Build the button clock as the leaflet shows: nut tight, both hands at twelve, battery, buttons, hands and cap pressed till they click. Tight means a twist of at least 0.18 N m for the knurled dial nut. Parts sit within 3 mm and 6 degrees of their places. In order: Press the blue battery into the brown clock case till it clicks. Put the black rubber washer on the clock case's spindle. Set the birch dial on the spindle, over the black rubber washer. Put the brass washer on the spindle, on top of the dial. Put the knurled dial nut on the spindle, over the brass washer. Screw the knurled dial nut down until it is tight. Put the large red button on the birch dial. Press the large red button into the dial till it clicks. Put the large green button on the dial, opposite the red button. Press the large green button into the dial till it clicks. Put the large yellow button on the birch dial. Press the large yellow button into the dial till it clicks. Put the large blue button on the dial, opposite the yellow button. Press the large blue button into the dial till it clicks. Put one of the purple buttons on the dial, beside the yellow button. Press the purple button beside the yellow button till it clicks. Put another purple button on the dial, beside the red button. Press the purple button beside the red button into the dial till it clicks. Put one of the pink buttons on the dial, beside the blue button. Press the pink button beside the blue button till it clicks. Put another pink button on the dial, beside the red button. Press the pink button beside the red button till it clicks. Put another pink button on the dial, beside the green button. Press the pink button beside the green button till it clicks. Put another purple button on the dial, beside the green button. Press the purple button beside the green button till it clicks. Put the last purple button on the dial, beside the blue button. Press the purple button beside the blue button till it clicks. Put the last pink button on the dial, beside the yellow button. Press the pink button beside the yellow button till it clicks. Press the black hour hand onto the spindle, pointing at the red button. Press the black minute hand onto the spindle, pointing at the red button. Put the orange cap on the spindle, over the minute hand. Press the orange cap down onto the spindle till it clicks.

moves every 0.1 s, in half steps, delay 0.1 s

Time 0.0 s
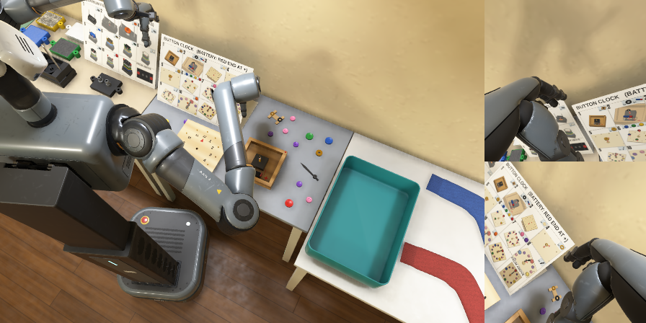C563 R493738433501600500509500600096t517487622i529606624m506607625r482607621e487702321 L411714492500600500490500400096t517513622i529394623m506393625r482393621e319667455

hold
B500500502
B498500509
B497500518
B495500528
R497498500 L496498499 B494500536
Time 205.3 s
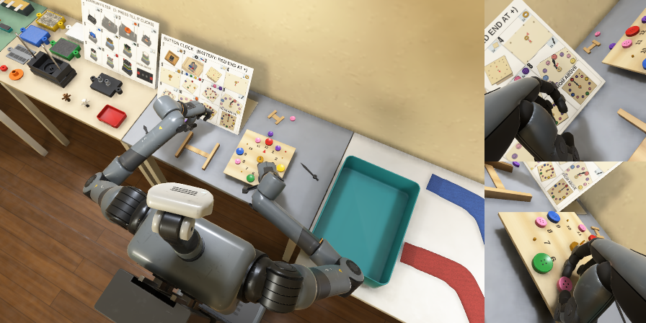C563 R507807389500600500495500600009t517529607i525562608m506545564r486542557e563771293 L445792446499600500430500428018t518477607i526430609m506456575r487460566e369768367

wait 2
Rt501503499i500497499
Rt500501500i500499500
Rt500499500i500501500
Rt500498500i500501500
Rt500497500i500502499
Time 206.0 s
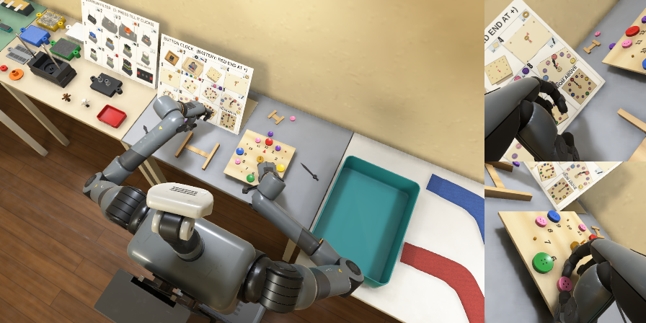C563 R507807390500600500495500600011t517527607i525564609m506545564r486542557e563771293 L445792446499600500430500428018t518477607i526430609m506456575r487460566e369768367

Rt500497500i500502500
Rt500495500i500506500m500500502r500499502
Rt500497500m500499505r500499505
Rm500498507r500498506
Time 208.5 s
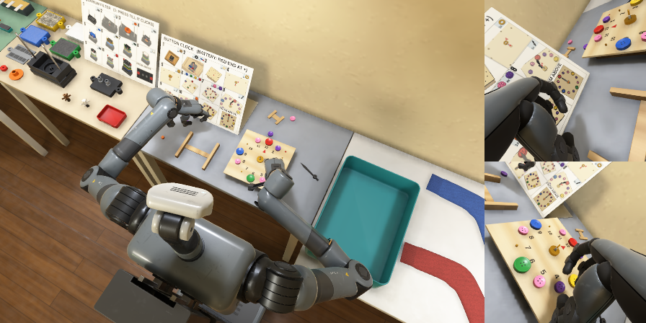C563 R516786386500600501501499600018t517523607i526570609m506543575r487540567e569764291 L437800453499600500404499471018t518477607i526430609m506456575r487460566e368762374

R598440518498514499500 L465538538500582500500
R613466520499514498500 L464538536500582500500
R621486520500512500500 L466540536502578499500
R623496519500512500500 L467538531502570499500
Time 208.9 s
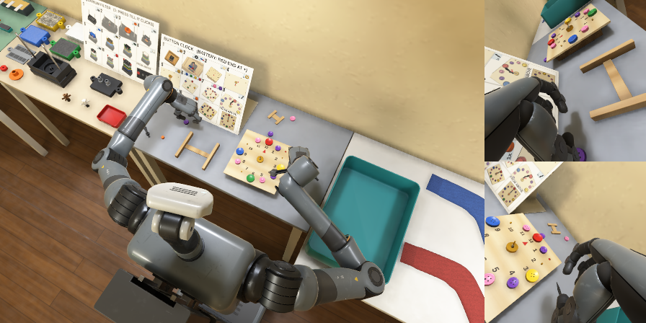C563 R539778390500600500511500599018t517523607i526570609m506543575r487540567e575757287 L430809461500600500405500531018t518477607i526430609m506456575r487460566e381757389

R623498519500512500500 L475528523501554502500
R621500520500512500500e514474484 L484520517501538502500
R614504517501512498500 L492512508501520502500
R605508516501512498500
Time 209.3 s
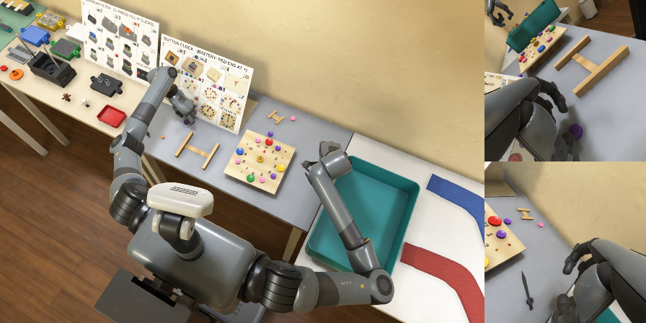C563 R562778394499600499518501598018t517523607i526570609m506543575r487540567e577753284 L426813465501600500418501557018t518477607i526430609m506456575r487460566e392752396

R577518511502510499500
R547524506
R519516503499502498500
R504506501499502498500
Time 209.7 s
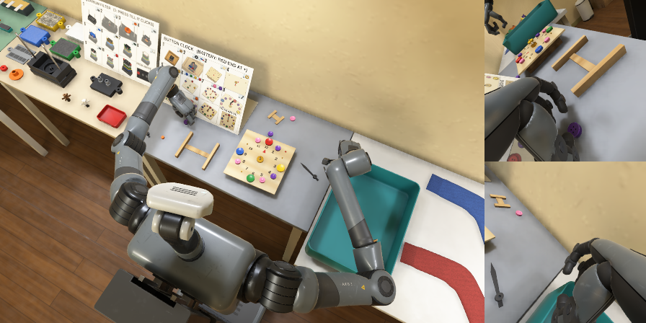C563 R577782396499600500524500597018t517523607i526570609m506543575r487540567e577752284 L426813465500600500419500558018t518477607i526430609m506456575r487460566e393752397

R500500500
hold
L500502500
L500516500
L498530501
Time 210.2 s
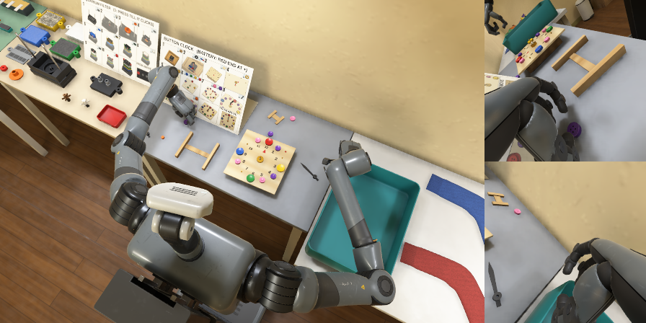C563 R577782396500600500525500597018t517523607i526570609m506543575r487540567e577752284 L426814465500600500418500558018t518477607i526430609m506456575r487460566e393752397

L499532502
L500528500
L502516499
L500506500
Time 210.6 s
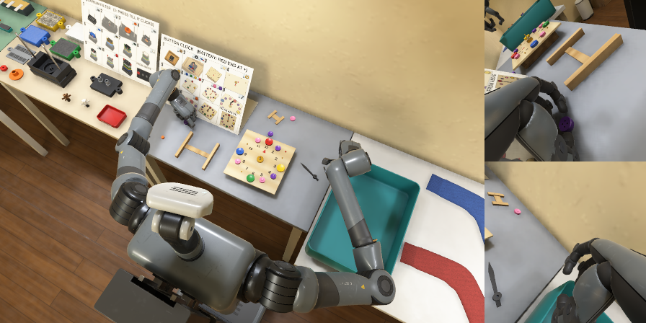C563 R577782396500600500525500597018t517523607i526570609m506543575r487540567e577752284 L426820465500600500418500558018t518477607i526430609m506456575r487460566e397753398

Lt499500501
hold
Lt500498501i500502501
L500504500t500495501i500504501
L502502499
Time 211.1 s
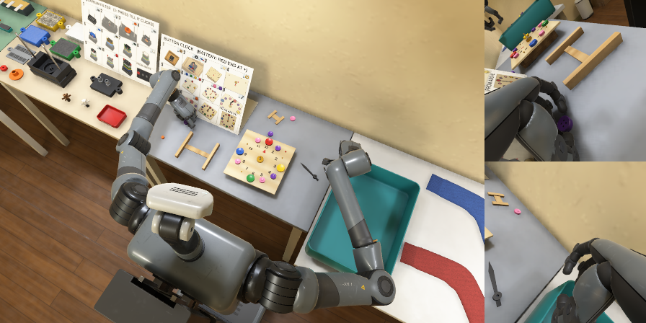C563 R577782396500600500525500597018t517523607i526570609m506543575r487540567e577752284 L426820465500600500418500558015t518476608i526432609m506456575r487460566e397753398

Li500505500
Li500505500
Li500505500
Lt500501500i500501500
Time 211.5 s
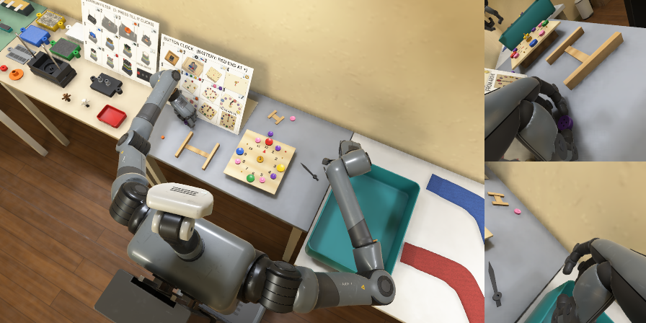C563 R577782396500600500525500597018t517523607i526570609m506543575r487540567e577752284 L426820465500600500418500558009t518473608i525437609m506456575r487460566e397753398

L500502500t500500499i500501499m500500499
Lt500498498i500503498m500500497r500500497
hold
Lt500496499i500504499m500500497r500500497
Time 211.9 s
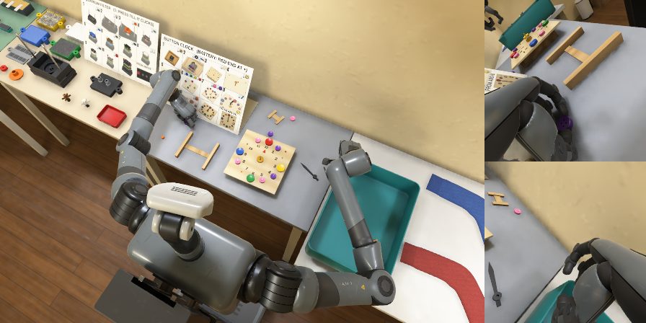C563 R577782396500600500525500597018t517523607i526570609m506543575r487540567e577752284 L426820465500600500418500558009t518472607i525437608m506456573r487460565e397753398

Li500504499m500500497r500500497
Lm500500497r500500497
Lt501498500m500500497r500500497
Lt501499500i500502500m500500497r500499497
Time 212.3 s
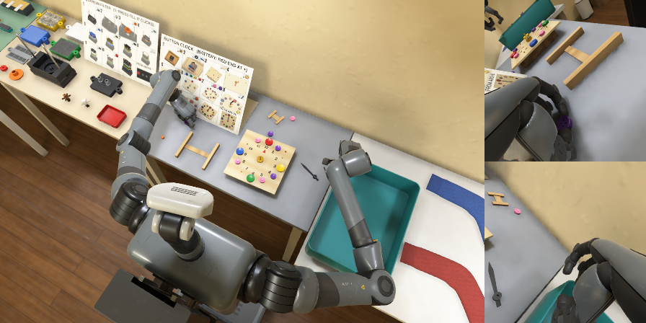C563 R577782396500600500525500597018t517523607i526570609m506543575r487540567e577752284 L426820465500600500418500558008t517472607i525438608m506456569r487460561e397753398

L500500500r500499499
Lt500499500
Li500503499m500500501r500500501
hold
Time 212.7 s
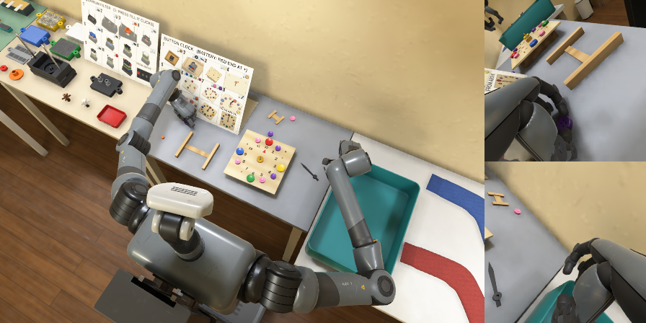C563 R577782396500600500525500597018t517523607i526570609m506543575r487540567e577752284 L426820465500600500418500558008t517472607i525438609m506456567r487459560e397753398

hold
L505476495500496500500
L513448486500492500500
L528424466500484500500
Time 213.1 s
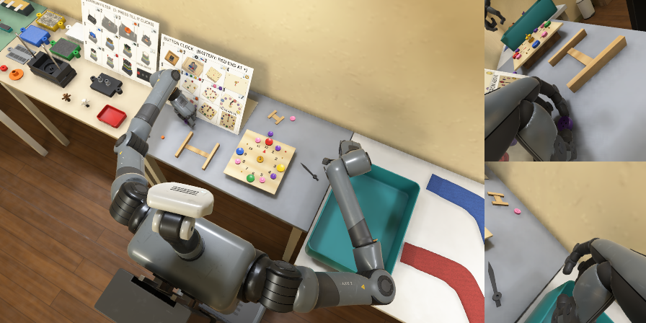C563 R577782396500600500525500597018t517523607i526570609m506543575r487540567e577752284 L427815464500600500417500555008t517472608i525438609m506456568r487459560e392754396

L547416444500478500500
L568438422500474500500t501498499i500503499
R500500500 L587470407499472498500t501497499i500504499m500500499r500500499
L593492399498472499500i500504498m500499498r500499498
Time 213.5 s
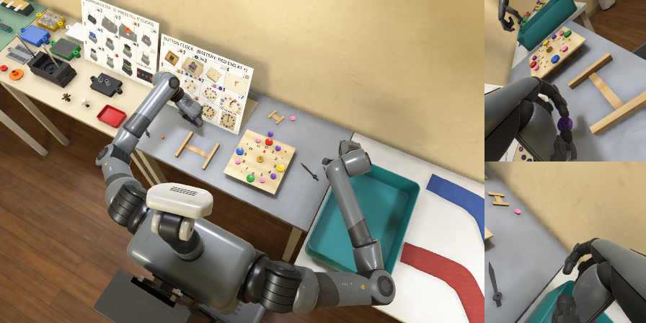C563 R577782396500600500525500597018t517523607i526570609m506543575r487540567e577752284 L441802448499600501408499539008t517472608i525438609m506456568r487459560e378759385

L593498399498472499500t501496499i500505498m500500497
L595500398499472498500m500500497r500499498
L593502399499472498500t501495498i500505498m500499498r500499498
L593502399499472498500m500499498
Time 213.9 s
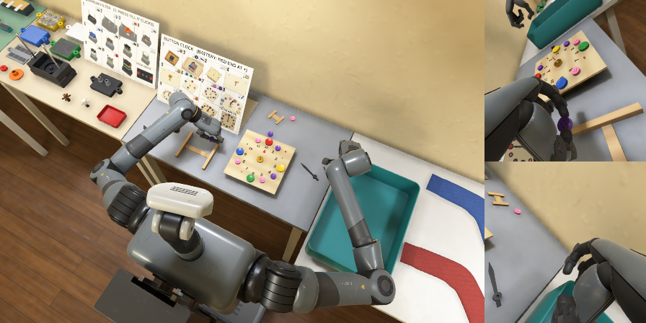C563 R577782396500600500525500597018t517523607i526570609m506543575r487540567e577752284 L462801426499600501402499519008t517472608i525439609m506456565r486457558e374766375

L591502399499472498500
L590504404499472498500
L584506410499474498500e537544476
L563516432499480498500
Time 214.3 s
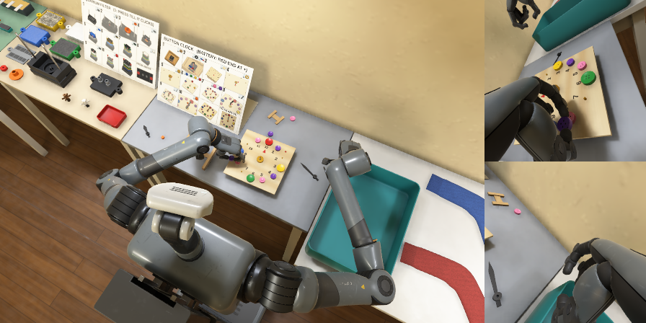C563 R577782396500600500525500597018t517523607i526570609m506543575r487540567e577752284 L481802405499600501400499498008t517471607i525439609m506455564r486457557e379774370

L538526457499486498500
L516520481
Lt501497499i500504498
L500502500t501498500i500503499m500501502r500501502
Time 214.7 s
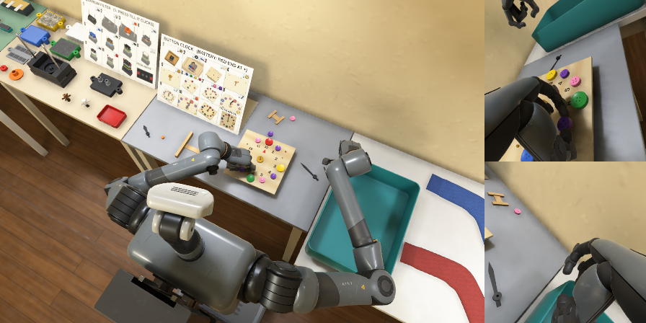C563 R577782396500600500525500597018t517523607i526570609m506543575r487540567e577752284 L487806400500600500400500492008t517471607i525439609m506455564r486457557e382778367

L500500500m500501503r500501503
L500500500m500501504r500501503
L499508498r500501502
L499516496
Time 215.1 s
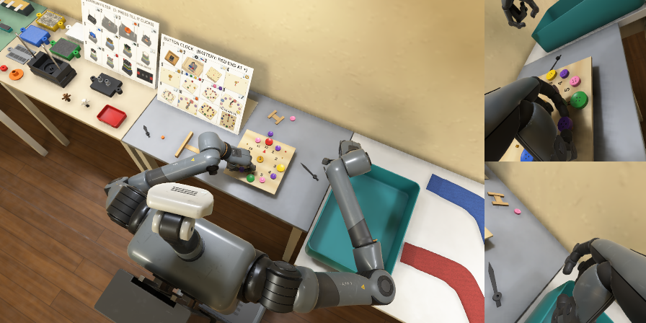C563 R577782396500600500525500597018t517523607i526570609m506543575r487540567e577752284 L487807400500600500400500492008t517472608i525438609m506456567r487458560e382778367

L499516498
L500512500
hold
hold
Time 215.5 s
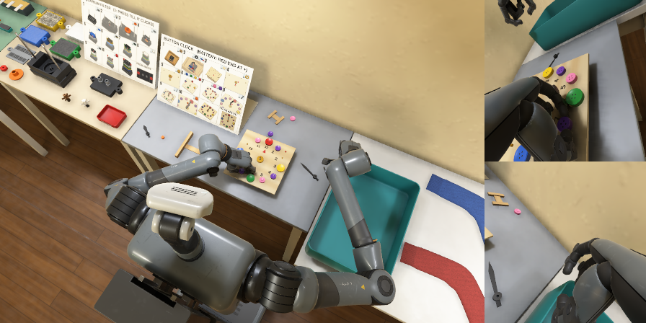C563 R577782396500600500525500597018t517523607i526570609m506543575r487540567e577752284 L487809399500600500400500492008t517472608i525439609m506456568r487459560e382778366

hold
Lt501499499i500502499
Lt500501500i500501500
Li500499500
L500502500t500502500i500498500
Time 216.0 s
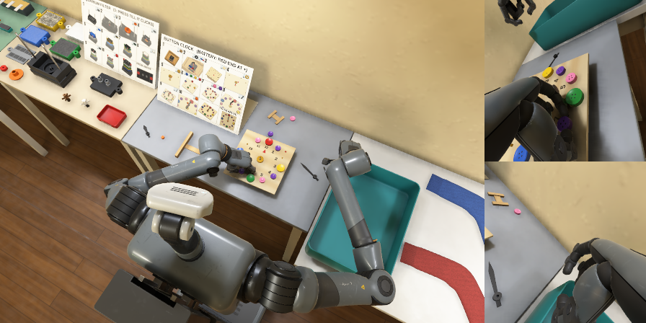C563 R577782396500600500525500597018t517523607i526570609m506543575r487540567e577752284 L487809399500600500400500492009t517473608i525438609m506456568r487459560e382778366

Lt500503500i500497500
Lt500504501i500497500
Lt500507501i501492500m500500503r500501502
Lt500506500i501492500m500500505r500501504
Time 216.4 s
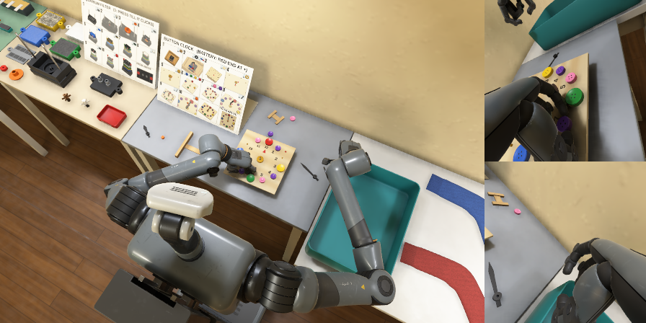C563 R577782396500600500525500597018t517523607i526570609m506543575r487540567e577752284 L487809399500600500400500492015t517476608i526434609m506456568r487459561e382778366

Lt500506500i501495500m500500505r500501505
Li500499500m500500504r500500504
L500496500t500499500i500501500m500500503r500500503
L500486500t500497500i500502500m500500501
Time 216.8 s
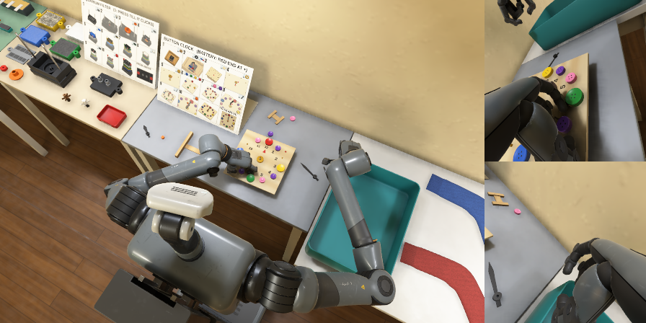C563 R577782396500600500525500597018t517523607i526570609m506543575r487540567e577752284 L487809399500600500400500492022t517481608i526429609m506456574r487460566e382778366

L490482501t500492499i499506498m500500498r500500498
L474488503t501488497i499510496m500500497r500500497
L470496504t500499500i500499500m500500501r500500501
L478502504t500503501r500500502
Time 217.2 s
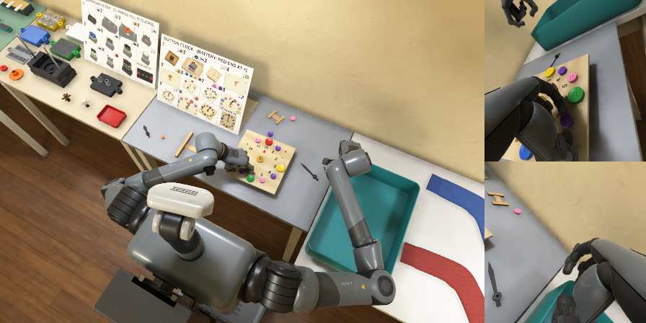C563 R577782396500600500525500597018t517523607i526570609m506543575r487540567e577752284 L482806400500600500400500492008t518472606i526437606m506456572r487460564e378776365

L488508501
L496512501i500497501
L498512501
Li500498502
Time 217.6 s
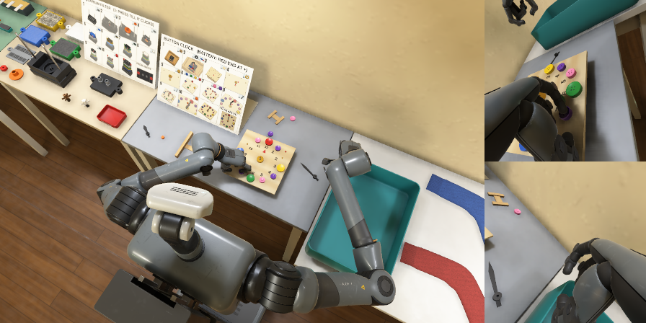C563 R577782396500600500525500597018t517523607i526570609m506543575r487540567e577752284 L481807400501600500400501492016t518477608i526432607m506456575r487460566e377776364

Li500497503
hold
hold
R478504512500492500500 L493488504499494502500i500496504
R453508525500482500500 L486464510499490502500
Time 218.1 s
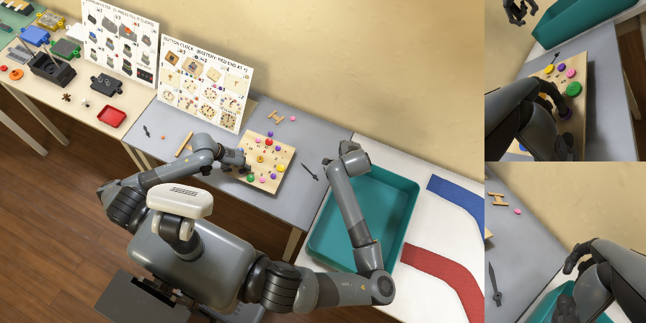C563 R577782396500600500524500597018t517523607i526570609m506543575r487540567e577752284 L481807400501600500400501492017t518477608i526431608m506456575r487460566e377776364

R424514541500470500500 L475432523501484502500i500499501
R403518548500460500500 L460414535501476502500i500501499e488484509
R390518554500456500500 L439426551500468500500i500502498e479484497
R389518556500456500500 L423450568500464500500e469484485
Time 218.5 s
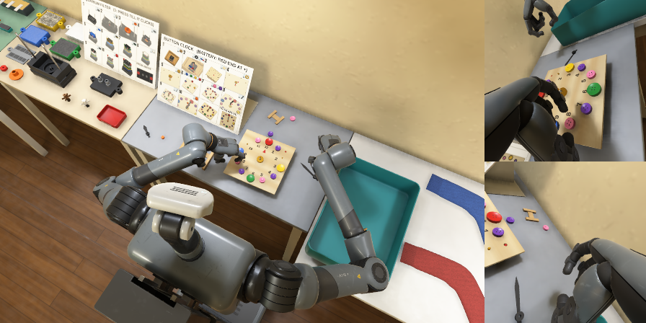C563 R559785405500600500499500600018t517523607i526570609m506543575r487540567e575754292 L474792406500600500403500477018t517477608i526429610m506456575r487460566e375774366

R387520559500454500500 L411476577500464500500e467486478
R387520559501454502500 L407494580500466500500e470490473
R387520557501456502500 L407500580501466502500e477492477
R389520556502456501500 L407500580501466502500
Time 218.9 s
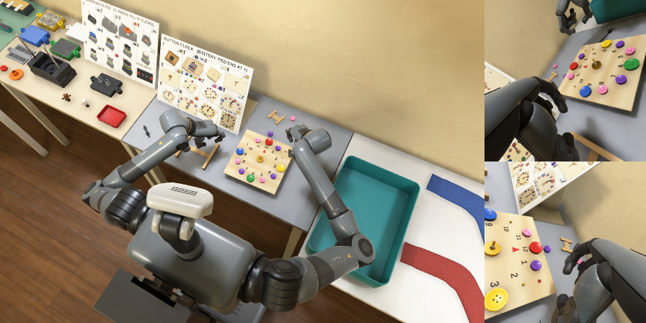C563 R531790420500600499461501592018t517523607i526570609m506543575r487540567e567756313 L452788425500600500414500449018t517477608i526430609m506456575r487460566e367770360

R393522555502456499500 L411506577500466500500
R402524551500460500500 L419510571500468500500
R427528538500470500500 L441520553501476502500
R456528522501480502500 L465524532501484502500
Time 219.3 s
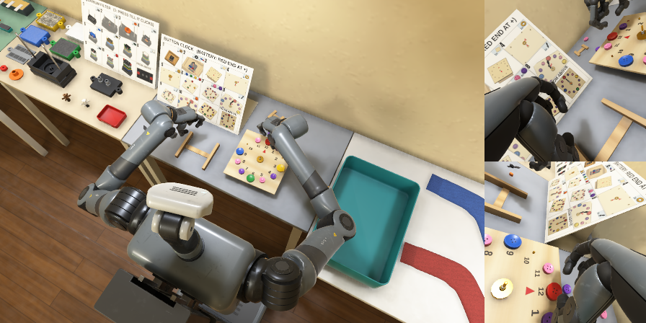C563 R511795429500600499437501578018t517523607i526570609m506544575r487540567e559755326 L436789439501600499427500432018t517477608i526430609m506456575r487460566e365770358

R484518508502490501500 L485516512
L498504501502498501500
R502500499500500500500
hold
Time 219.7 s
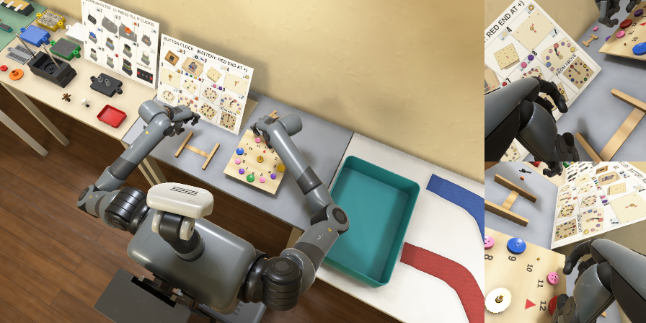C563 R507798431500600500432500573018t517523607i526570609m506544575r487540567e554755330 L433792441500600500430500428018t517477608i526430609m506456575r487460566e365770356

R500500500
B501500500
B510500500
B524500500
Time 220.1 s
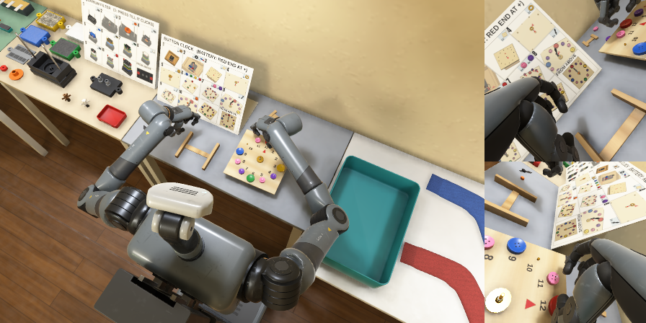C563 R508797432500600500432500574018t517523607i526570609m506544575r487540567e555755332 L433792442500600501430500429018t517477608i526430609m506456575r487460566e365770358

B537500501
B542500501
B536500501
B522500500
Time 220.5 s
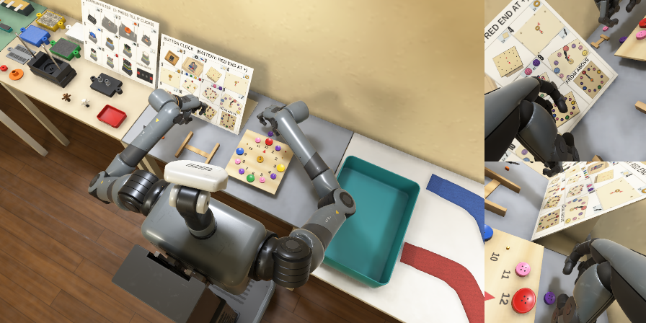C563 R516799448500600499432501574018t517523607i526570609m506544575r487540567e563755346 L442793458499600500430499428018t517477608i526430609m506456575r487460566e373770372

hold
hold
hold
hold
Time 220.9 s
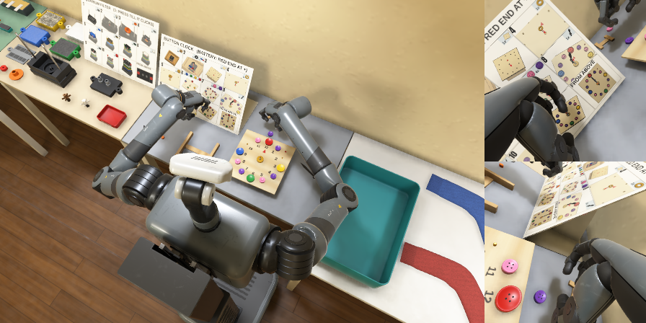C563 R516797448500600500432500573018t517523607i526570609m506543575r487540567e563755347 L442792458500600501430500428018t517477608i526430609m506456575r487460566e374770373

hold
hold
hold
hold
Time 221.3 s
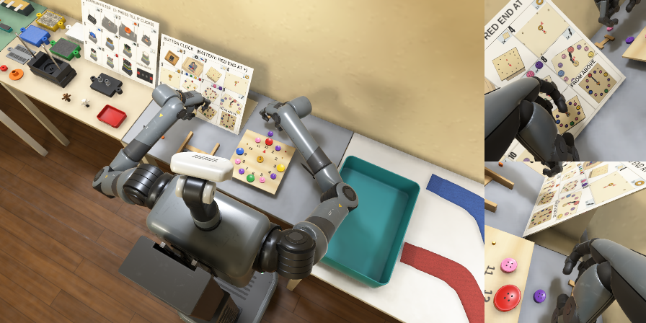C563 R517798448500600500432500573018t517523607i526570609m506544575r487540567e563755347 L442792458500600500430500428018t517477608i526430609m506456575r487460566e374770373

hold
hold
R500528500
R501556498
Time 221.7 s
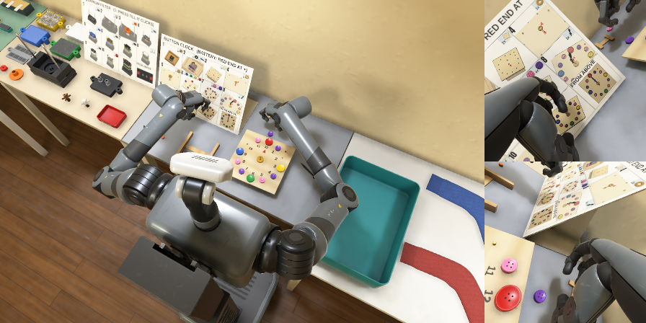C563 R517800448500600500432500574018t517523607i526570609m506544575r487540567e563756347 L442792458500600500430500428018t517477608i526430609m506456575r487460566e374770373

R501566498
R500558500
R500534500
hold
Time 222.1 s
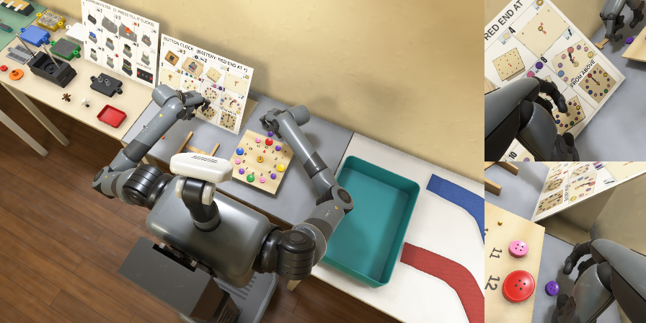C563 R517812448500600499432500574018t517523607i526570609m506544575r487540567e560760346 L442792458500600500430500428018t517477608i526430609m506456575r487460566e374770373

hold
hold
hold
R496516499
R491532498
